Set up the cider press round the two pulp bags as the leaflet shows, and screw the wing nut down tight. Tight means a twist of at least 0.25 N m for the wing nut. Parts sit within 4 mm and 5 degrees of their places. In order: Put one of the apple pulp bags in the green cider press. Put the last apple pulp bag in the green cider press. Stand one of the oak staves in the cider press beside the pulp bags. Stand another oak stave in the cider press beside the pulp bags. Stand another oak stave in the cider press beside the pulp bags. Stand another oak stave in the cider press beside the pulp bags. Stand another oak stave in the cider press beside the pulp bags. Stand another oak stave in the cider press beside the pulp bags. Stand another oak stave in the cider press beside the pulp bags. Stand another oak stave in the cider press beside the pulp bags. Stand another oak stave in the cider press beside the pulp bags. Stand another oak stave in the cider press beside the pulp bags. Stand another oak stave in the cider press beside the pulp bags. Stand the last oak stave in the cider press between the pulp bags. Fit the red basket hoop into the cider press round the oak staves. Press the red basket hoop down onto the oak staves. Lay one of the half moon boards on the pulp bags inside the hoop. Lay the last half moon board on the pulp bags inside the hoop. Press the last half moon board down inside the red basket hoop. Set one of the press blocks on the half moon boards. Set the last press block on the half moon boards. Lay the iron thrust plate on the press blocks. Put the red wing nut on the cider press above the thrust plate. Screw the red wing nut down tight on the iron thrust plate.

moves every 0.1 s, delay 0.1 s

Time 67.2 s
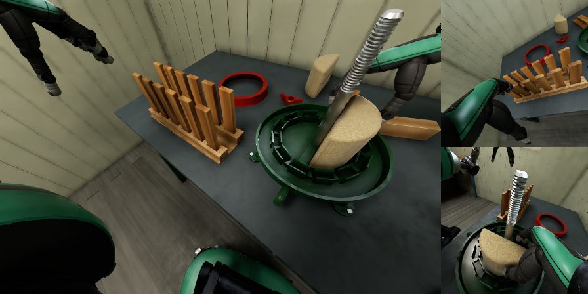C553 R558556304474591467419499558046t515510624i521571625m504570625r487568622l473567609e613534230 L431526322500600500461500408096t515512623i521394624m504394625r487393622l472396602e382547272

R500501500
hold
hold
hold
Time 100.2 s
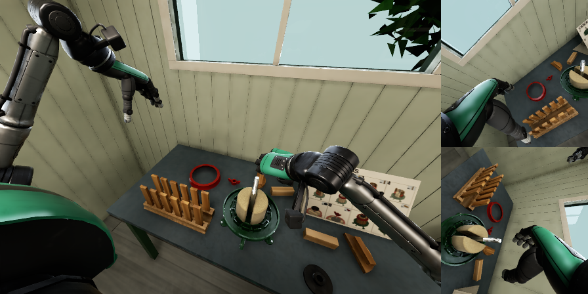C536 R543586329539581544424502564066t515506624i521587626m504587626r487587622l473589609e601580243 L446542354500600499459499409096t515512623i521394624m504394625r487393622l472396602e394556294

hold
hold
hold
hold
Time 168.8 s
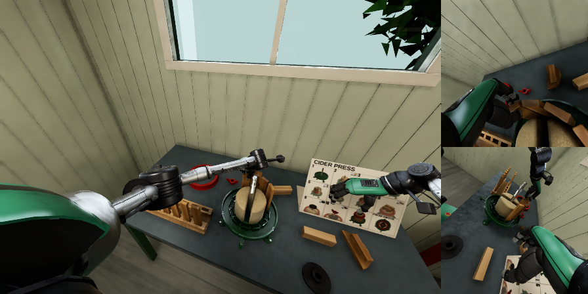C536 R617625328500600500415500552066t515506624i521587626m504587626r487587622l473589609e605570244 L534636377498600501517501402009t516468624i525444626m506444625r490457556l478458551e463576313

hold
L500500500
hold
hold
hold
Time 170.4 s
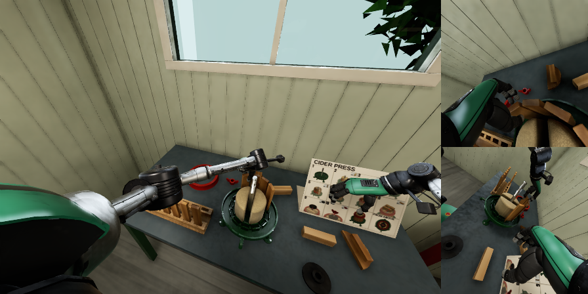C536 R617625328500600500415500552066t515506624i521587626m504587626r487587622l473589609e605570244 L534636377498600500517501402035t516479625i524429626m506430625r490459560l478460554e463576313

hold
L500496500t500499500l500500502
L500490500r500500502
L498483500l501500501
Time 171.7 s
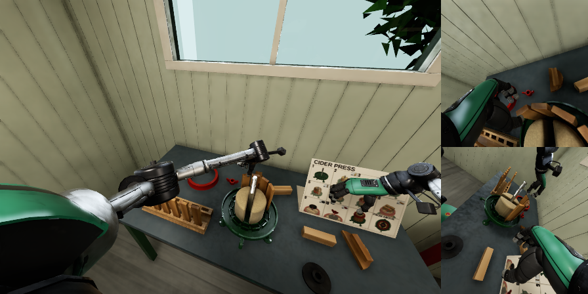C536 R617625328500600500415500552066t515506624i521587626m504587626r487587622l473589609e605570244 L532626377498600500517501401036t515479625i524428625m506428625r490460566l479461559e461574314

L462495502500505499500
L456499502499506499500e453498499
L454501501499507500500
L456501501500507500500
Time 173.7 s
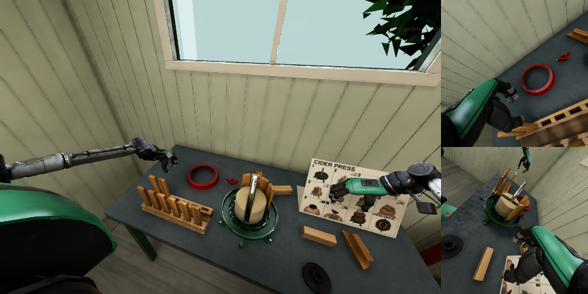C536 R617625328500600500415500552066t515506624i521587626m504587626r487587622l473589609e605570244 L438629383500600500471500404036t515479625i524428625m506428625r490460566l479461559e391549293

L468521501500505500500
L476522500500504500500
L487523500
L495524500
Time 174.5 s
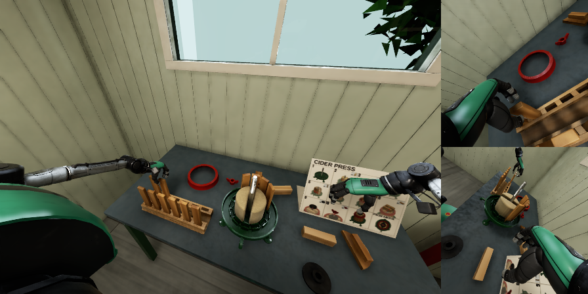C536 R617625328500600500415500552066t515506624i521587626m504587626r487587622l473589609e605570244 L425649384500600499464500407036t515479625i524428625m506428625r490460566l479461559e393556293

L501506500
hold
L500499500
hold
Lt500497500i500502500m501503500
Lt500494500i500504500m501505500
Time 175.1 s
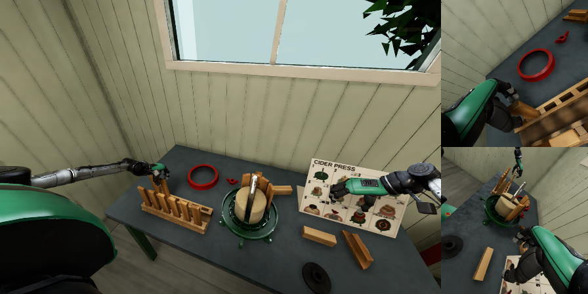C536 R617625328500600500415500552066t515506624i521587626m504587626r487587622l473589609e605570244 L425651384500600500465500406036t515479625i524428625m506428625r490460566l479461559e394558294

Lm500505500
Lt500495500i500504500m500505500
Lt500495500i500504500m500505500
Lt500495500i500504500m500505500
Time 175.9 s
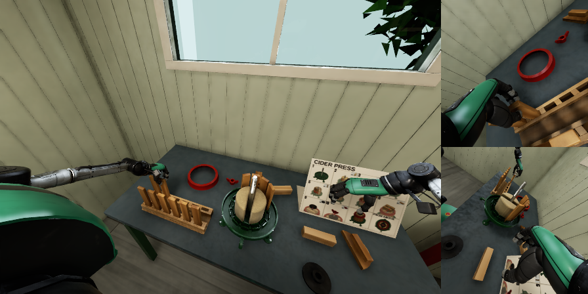C536 R617625328500600500415500552066t515506624i521587626m504587626r487587622l473589609e605570244 L425651384500600500465500406014t515467625i524437625m507440626r490460566l479461559e394558294

Lt500501499i500504500
Li500506500
Lt500496499i499503499m500503499
Lt501486496i499505498m499506497r500500498l500500498
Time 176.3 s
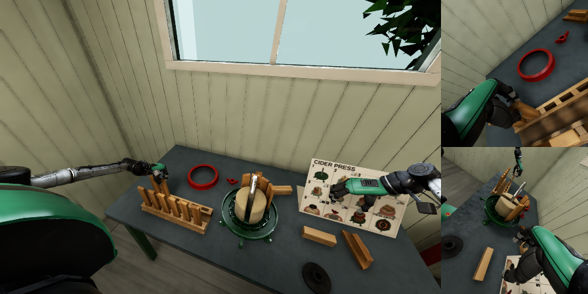C536 R617625328500600500415500552066t515506624i521587626m504587626r487587622l473589609e605570244 L425651384500600500465500406013t515469624i524442626m507441626r490460566l479461559e394558294

Lt502479493i498507497m499509496r500500497
L500498500t502478492i498509496m499510495r500500497l500500497
L500491500i498510496r500500497
L501482500r500500497l501499498
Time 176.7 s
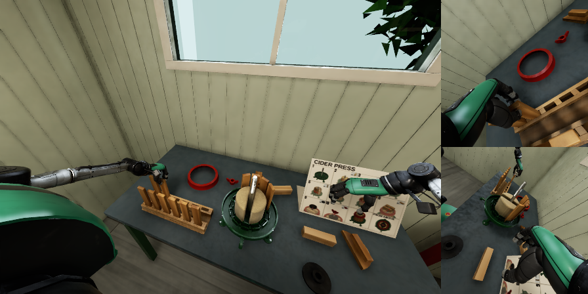C536 R617625328500600500415500552066t515506624i521587626m504587626r487587622l473589609e605570244 L425651384500600500465500406009t515466624i524442625m506442625r490460563l479461557e394558294

L501474501r500500497l501499498
L500469501r500500497l500499498
L500467501
L501467500r500499497l500500498
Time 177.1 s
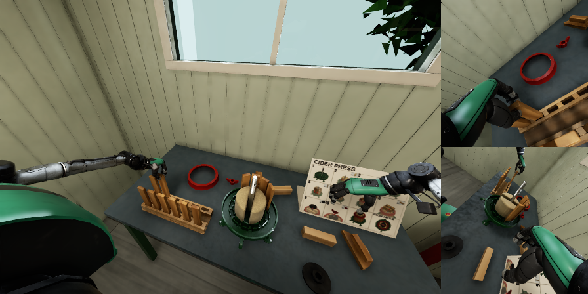C536 R617625328500600500415500552066t515506624i521587626m504587626r487587622l473589609e605570244 L425641384500600500465500406009t515466624i524442625m506442625r490460560l479460554e391552292

L505471499500498499500
L512476498500496499500l500499498
L524485496500492499500
L534493495500488498500r499499499l500499499
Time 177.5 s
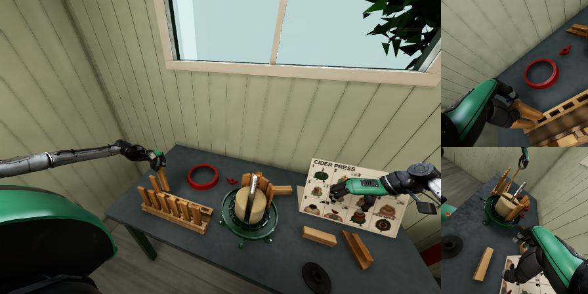C536 R618625328500600500415500552066t515506624i521587626m504587626r487587622l473589609e605570244 L428629384501600500467500405009t515466624i524442625m506442625r490459557l479459552e388546290

L540496495500487498500
L543496495500486498500e509511510
L543497496501485497500r500498499
L543497496501485497500
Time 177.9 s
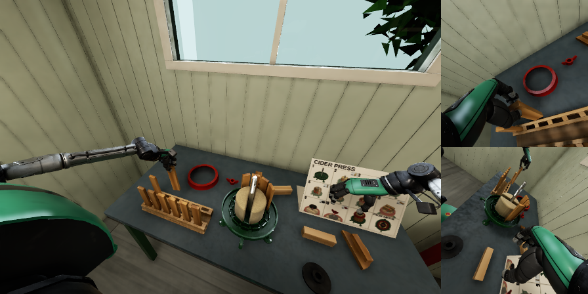C536 R617625328500600500415500552066t515506624i521587626m504587626r487587622l473589609e605570244 L444627381503600501486501401009t515466624i524442625m506442625r490458556l478458551e391549293

L544500494500485498500
L544499494501485498500
L543499495501485498500
L543498496500485498500e529522519
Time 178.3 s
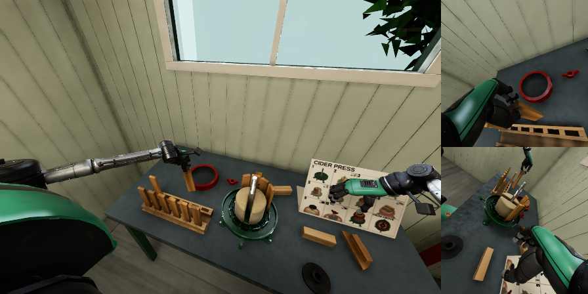C536 R617626328500600500415500552066t515506624i521587626m504587626r487587622l473589609e605570244 L463626379507600503509502400009t515466624i524442625m506442625r490457556l478458551e398559299

L543497496500485498500
L543497495501485498500
L543498495501486498500
L543498495501486498500
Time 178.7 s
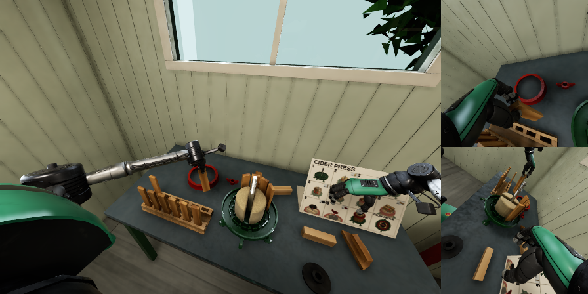C536 R617625328500600500415500552066t515506624i521587626m504587626r487587622l473589609e605570244 L482625377509599506532502405009t515466624i524442625m506442625r490457556l478458551e412569306

L542498495500485498500
L541497496500485498500
L540498495501487498500e544508509
L538500493501488498500
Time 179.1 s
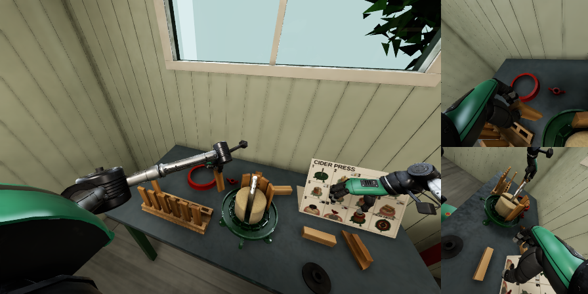C536 R617625328500600500415500552066t515506624i521587626m504587626r487587622l473589609e605570244 L501624375511599508552501415009t515466624i524442625m506442625r490457556l478458551e432576311

L530502492501491499500
L521503490500495500500
L515504489500498500500
L511505490
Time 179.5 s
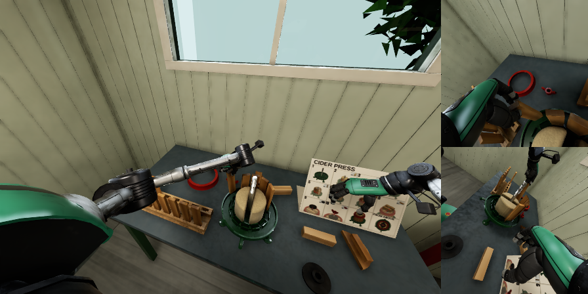C536 R617625328500600500415500552066t515506624i521587626m504587626r487587622l473589609e605570244 L514625371511599511563501423009t515466624i524442625m506442625r490457556l478458551e446579312

L507505492
L505503495
hold
L501500499
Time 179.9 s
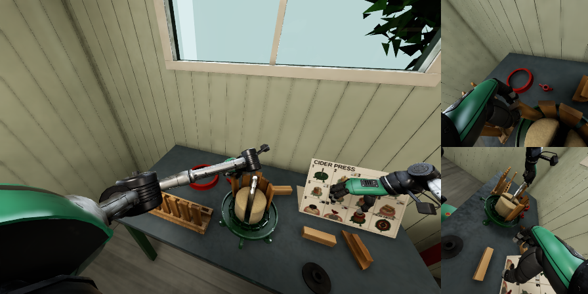C536 R617625328500600500415500552066t515506624i521587626m504587626r487587622l473589609e605570244 L518627368511599511564501423009t515466624i524442625m506442625r490457556l478458551e449580311

hold
hold
L500500500
L501502501
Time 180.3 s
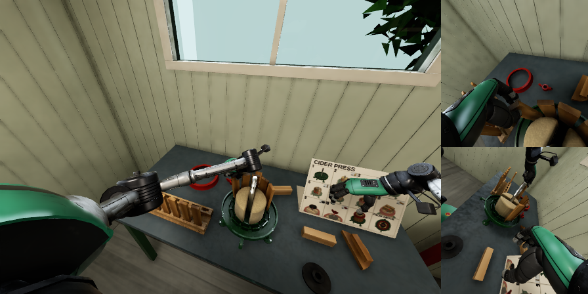C536 R617625328500600500415500552066t515506624i521587626m504587626r487587622l473589609e605570244 L518627368511599511564501423009t515466624i524442625m506442625r490457556l478458551e449580311

L503504501
L503504501
L502504501499501501500
L501505500
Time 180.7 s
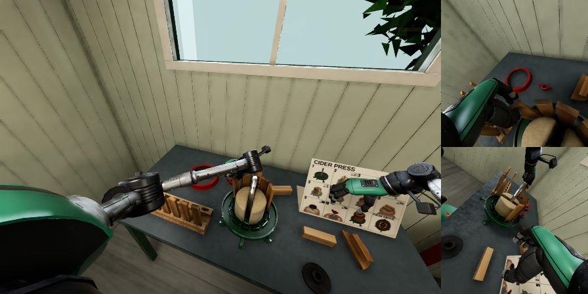C536 R617625328500600500415500552066t515506624i521587626m504587626r487587622l473589609e605570244 L519629368511599511564501423009t515466624i524442625m506442625r490457556l478458551e451581311

L500505500500500500500
L500505500
L500505500
L500505499
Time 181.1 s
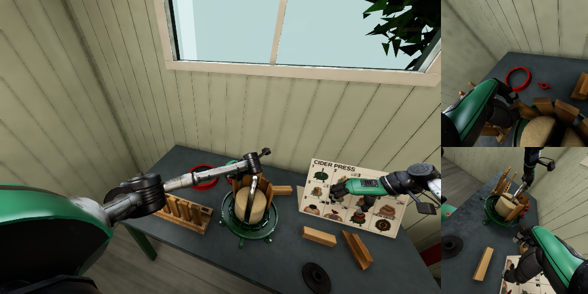C536 R617625328500600500415500552066t515506624i521587626m504587626r487587622l473589609e605570244 L519631369510599510563501422009t515466624i524442625m506442625r490457556l478458551e452581311

L500504499
L500503499
L498501499e497498502
L497500498
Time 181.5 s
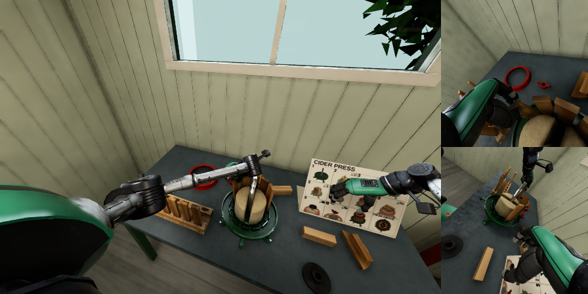C536 R617625328500600500415500552066t515506624i521587626m504587626r487587622l473589609e605570244 L519633368510599510563501423009t515466624i524442625m506442625r490457556l478458551e451581310

L498500498
L499501498
L499501499
L501502501
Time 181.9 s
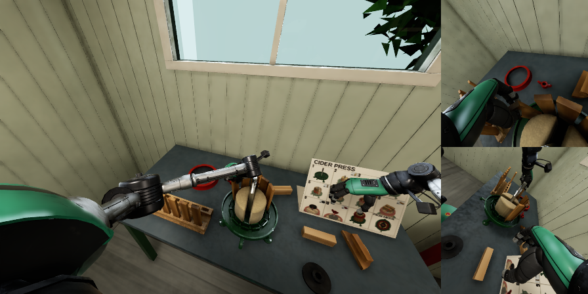C536 R617625328500600500415500552066t515506624i521587626m504587626r487587622l473589609e605570244 L519633368511599510563501423009t515466624i524442625m506442625r490457556l478458551e450581310

L502503502499500501500
L504502503498500502500
L504501504498500503500
L504501504498500503500
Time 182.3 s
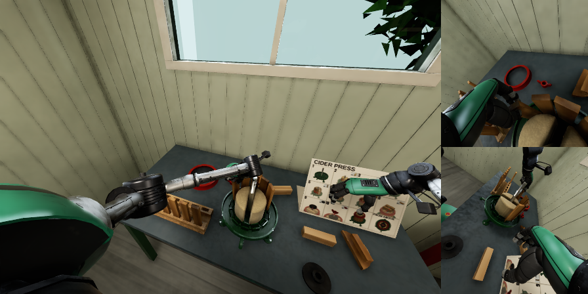C536 R617625328500600500415500552066t515506624i521587626m504587626r487587622l473589609e605570244 L520635369508599508563501422009t515466624i524442625m506442625r490457556l478458551e453581310

L505501503498500502500
L505500504498500502500
L505500504498500503500
L504501504497500503500
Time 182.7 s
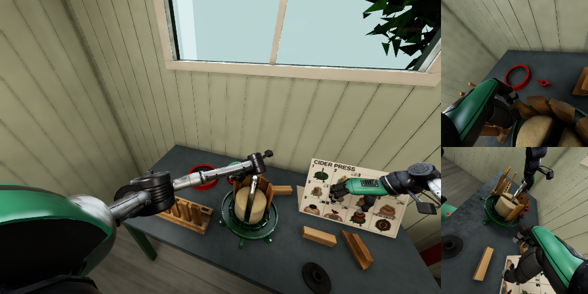C536 R617625328500600500415500552066t515506624i521587626m504587626r487587622l473589609e605570244 L522635370504600505563501422009t515466624i524442625m506442625r490457556l478458551e458580311

L504501503498500502500
L504501503498500502500
L503501502499500502500
L501502501
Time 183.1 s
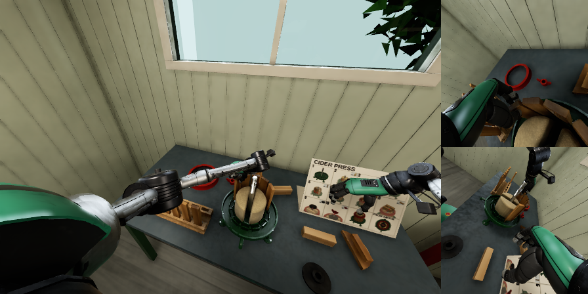C536 R617625328500600500415500552066t515506624i521587626m504587626r487587622l473589609e605570244 L523636372501600502563501422009t515466624i524442625m506442625r490457556l478458551e463578311

L500503500
L500500500
hold
hold
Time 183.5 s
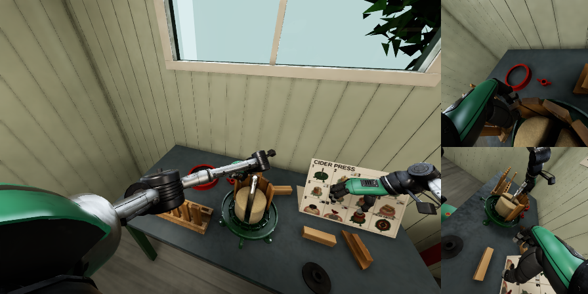C536 R618625328500600500415500552066t515506624i521587626m504587626r487587622l473589609e605570244 L524636372500600502563501422009t515466624i524442625m506442625r490457556l478458551e464578311

hold
hold
L499500500
Lt502483494i498509497m500509496
L500500500499500500500t501493498i499504499m500504498
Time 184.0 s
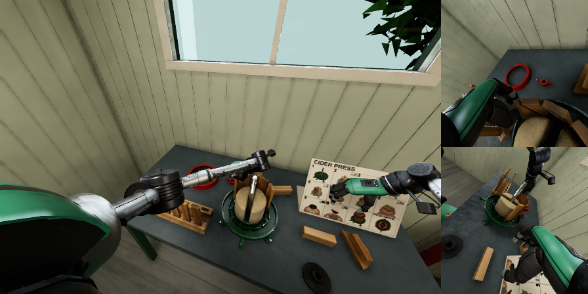C536 R617625328500600500415500552066t515506624i521587626m504587626r487587622l473589609e605570244 L523636372500600502563501422009t515466624i524442625m506442625r490457556l478458551e464578311

Lt500501500i500499500m500499500
Lt500501500i500499500
Lt500501500i500498500m500498500
Lt500502500i500498500m500498500
Lt500504500i500495500m500495500
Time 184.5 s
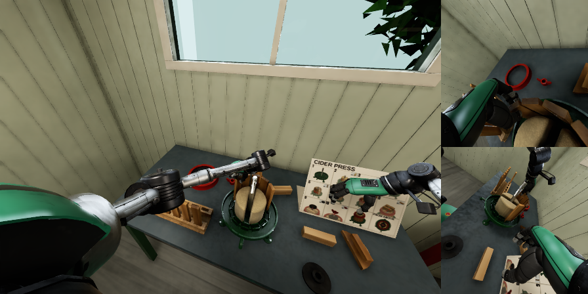C536 R617625328500600500415500552066t515506624i521587626m504587626r487587622l473589609e605570244 L523636372500600501563501422013t515468624i524440625m506440625r490457556l478458551e464578311

Lt500510500i500489500m500490500r500501502l500500503
Li500489500m500490500r500502506l501502505
Li500493500m500493500r500501504l500501503
Lr500502506l501502504
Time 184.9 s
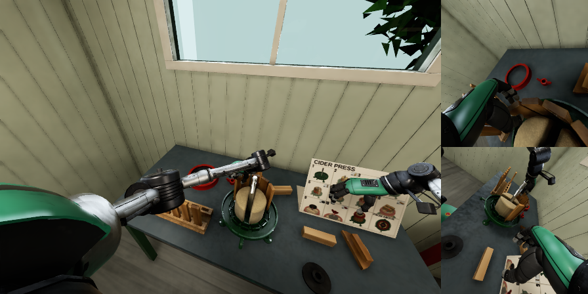C536 R617625328500600500415500552066t515506624i521587626m504587626r487587622l473589609e605570244 L523636372500600501563501422033t515477624i524429625m506430625r490458560l479460555e464578311

hold
Lr500501504l501501503
L500494500l500500502
L499487499r500500502
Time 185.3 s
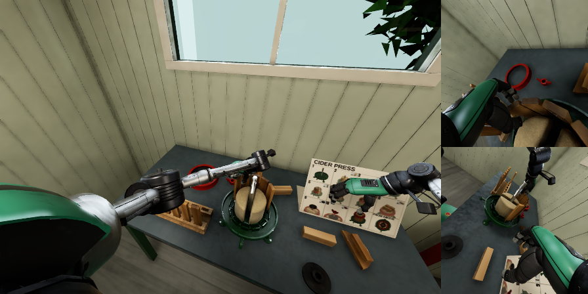C536 R617625328500600500415500552066t515506624i521587626m504587626r487587622l473589609e605570244 L523636372500600501563501422036t515478624i524428625m506428625r490460565l479461558e464578311

L499481500r500500501
L498477500
L498483500500501500500
hold
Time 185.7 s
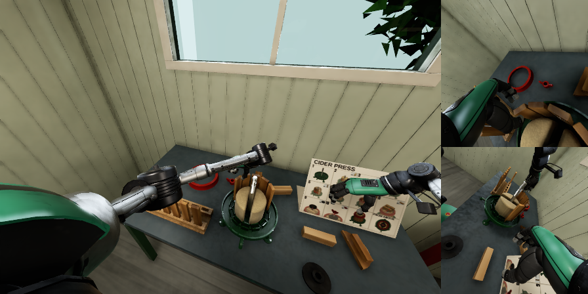C536 R617625328500600500415500552066t515506624i521587626m504587626r487587622l473589609e605570244 L523627372500600501563501422036t515479624i524428625m506428625r490460566l479461559e463576313

hold
hold
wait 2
L490495502500503500500
L477491504500506500500
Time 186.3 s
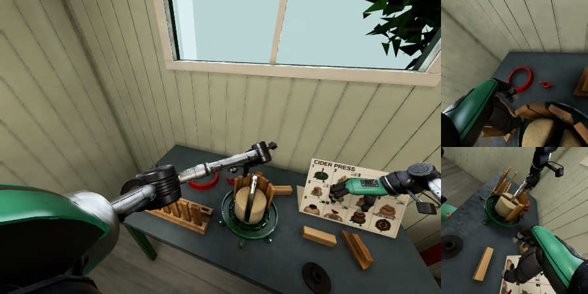C536 R617625328500600500415500552066t515506624i521587626m504587626r487587622l473589609e605570244 L522627372500600501562501421036t515479624i524428625m506428625r490460566l479461559e462576313

L466494505500508500500
L459498505500510500500e453498500
L456501505500511500500
L455502505499511500500
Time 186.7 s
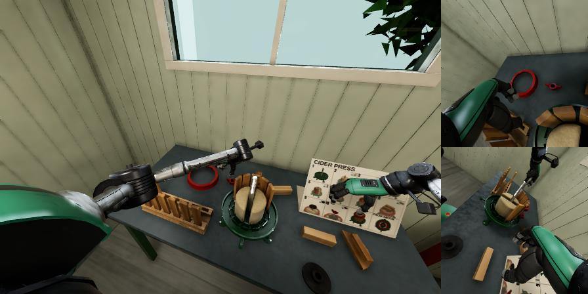C536 R617625328500600500415500552066t515506624i521587626m504587626r487587622l473589609e605570244 L507625374500600502551501414036t515479624i524428625m506428625r490460566l479461559e446576314

L456503505499511500500
L457502505500511500500
L457502506500512500500e456486490
L457501508500512500500
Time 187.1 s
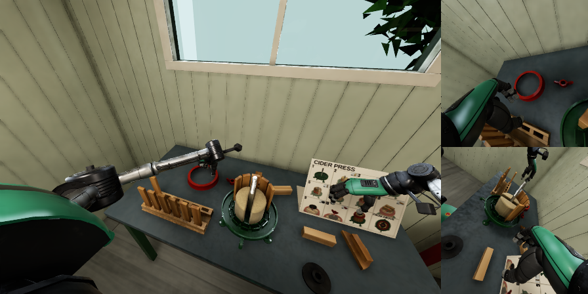C536 R617625328500600500415500552066t515506624i521587626m504587626r487587622l473589609e605570244 L488626377500600501535501406036t515479624i524428625m506428625r490460566l479461559e425574310

L458501507500511500500
L458499505500511500500
L457499505499511500500
L457498506499511500500
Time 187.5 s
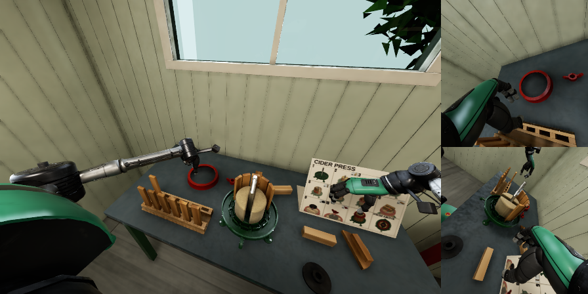C536 R618624328500600500415500552066t515506624i521587626m504587626r487587622l473589609e605570244 L469626380500600501518501402036t515479624i524428625m506428625r490460566l479461559e408566305

L457500507500511500500
L457501506500511500500
L457501506500511499500
L458501507500511499500
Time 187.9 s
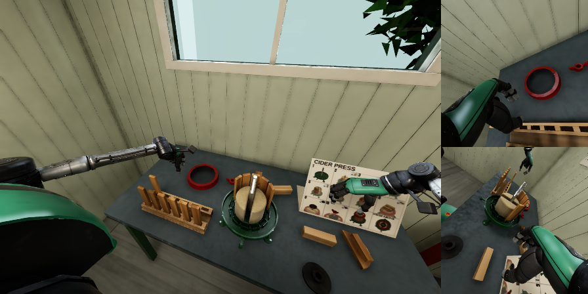C536 R617625328500600500415500552066t515506624i521587626m504587626r487587622l473589609e605570244 L451626383500600500501500400036t515479624i524428625m506428625r490460566l479461559e396557298

L457500507500511500500
L457501506500511500500
L457504506500511500500
L458508506500511500500
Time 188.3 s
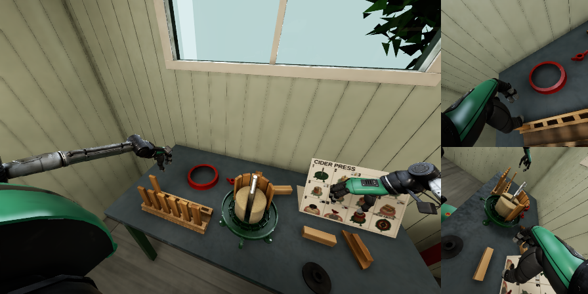C536 R617625328500600500415500552066t515506624i521587626m504587626r487587622l473589609e605570244 L432627386500600500484500401036t515479624i524428625m506428625r490460566l479461559e390549293

L460514506500511500500
L463519505500511500500
L470522504500509500500
L479522503500507500500
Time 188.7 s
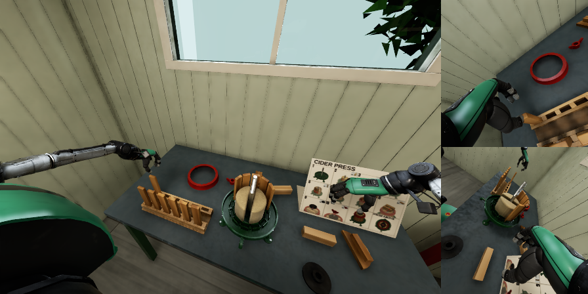C536 R617625328500600500415500552066t515506624i521587626m504587626r487587622l473589609e605570244 L415633389500600500469500405036t515479624i524428625m506428625r490460566l479461559e390549292

L489523500
L496524499
L500523499e508511505
L501522499
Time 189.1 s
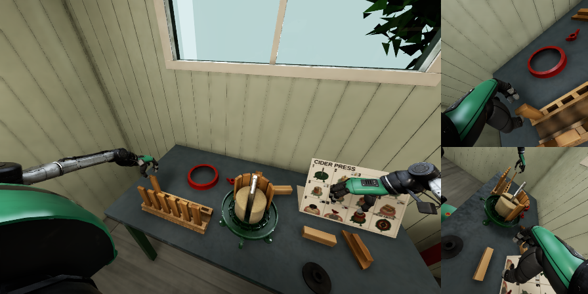C536 R617625328500600500415500552066t515506624i521587626m504587626r487587622l473589609e605570244 L411644389501600499464500407036t515479624i524428625m506428625r490460566l479461559e393556294

L501517500
L500513499
L499505500
hold
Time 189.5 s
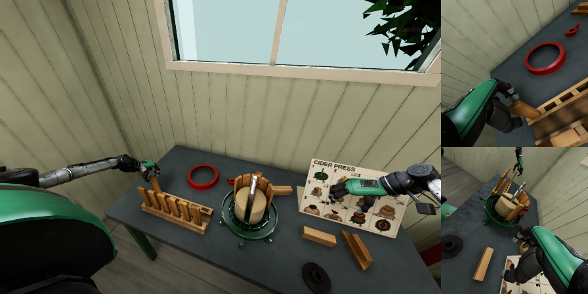C536 R617625328500600500415500552066t515506624i521587626m504587626r487587622l473589609e605570244 L411651389500600500464500407036t515479624i524428625m506428625r490460566l479461559e396561295

hold
Lt500498500i500503500m500502500
Lt500496500i500505500m500504500
Li500505500m500504500
Lt500496500i500505500m500504500
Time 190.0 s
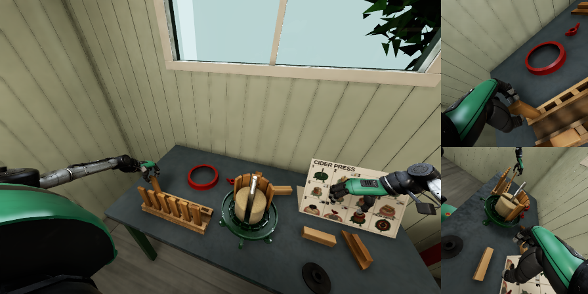C536 R617625328500600500415500552066t515506624i521587626m504587626r487587622l473589609e605570244 L411651389500600500464500407030t515476624i524432625m506431625r490460566l479461559e396561295

Lt500497500i500505500m500504500
Lt500497500i500506500m500504500
Lt500497500i500506500m500504500
Lt500497500i500506500m500504500
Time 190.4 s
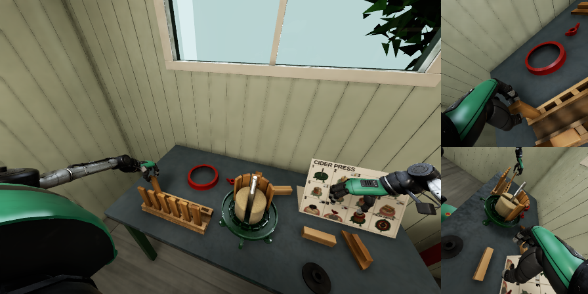C536 R617625328500600500415500552066t515506624i521587626m504587626r487587622l473589609e605570244 L411651389500600500464500407021t515472624i524438626m506436625r490460566l479461559e396561295

Lt500496500i500506500m500504500
Lt500496500i500506499m500505500
Lt500501500i500503499m500505500
Li499501499m500505500
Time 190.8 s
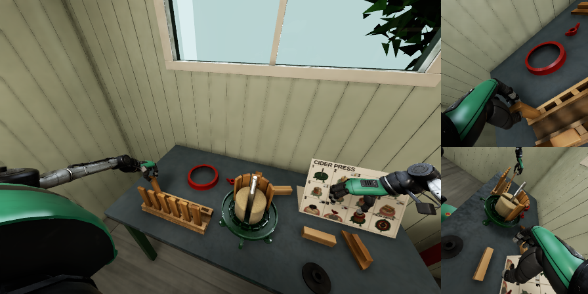C536 R617625328500600500415500552066t515506624i521587626m504587626r487587622l473589609e605570244 L411651389500600500464500407012t515470624i525444626m506441625r490460566l479461559e396561295

Li499500500m500505500
Lm500505500
Lt501494499i500502499m500501499
Lt501485496i499506498m500504497r500500498l500500498
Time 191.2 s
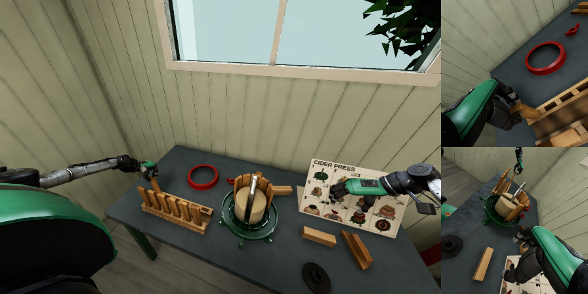C536 R617625328500600500415500552066t515506624i521587626m504587626r487587622l473589609e605570244 L411651389500600500464500407013t515473624i524444626m506446626r490460566l479461559e396561295

Lt502478493i498509496m499507495r500500497
L500499500t502479493i498509496m499509495r500500497l501500497
L501491500i498510496m499510495r500500497
L501482500r500500497l501499498
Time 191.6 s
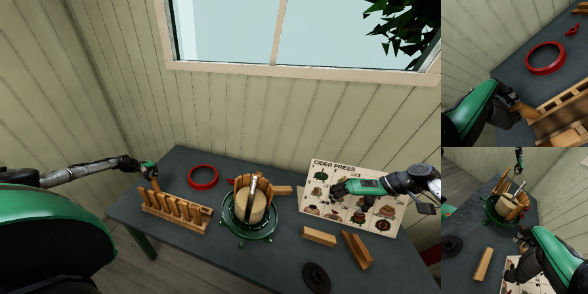C536 R617625328500600500415500552066t515506624i521587626m504587626r487587622l473589609e605570244 L411651389500600500464500407009t515469624i524445625m506445625r490460563l479461557e396561295

L500474500t502480493r500500497l500500498
L500468500r500500497l500500498
L500465501
L502467500500501500500r500499497l500499498
